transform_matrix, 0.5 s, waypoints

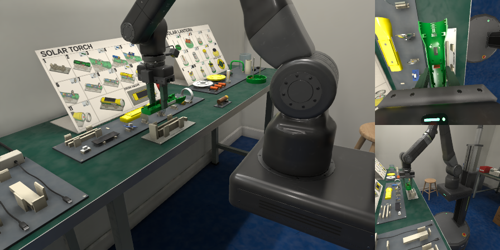R 488 -37 95, 0 0 -100, -100 6 0, 40. Base. Camera -31 561 370, 52 -75 -41, -84 -55 -5
matrix: -0.062 -0.998 -0.001 0.488 -0.998 0.062 0.002 -0.037 -0.002 0.001 -1.000 0.095; gripper: 0.040
base: 0.000 0.000 0.000

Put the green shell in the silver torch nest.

matrix: -0.062 -0.998 -0.002 0.464 -0.998 0.062 0.000 -0.041 0.000 0.002 -1.000 0.078; gripper: 0.030
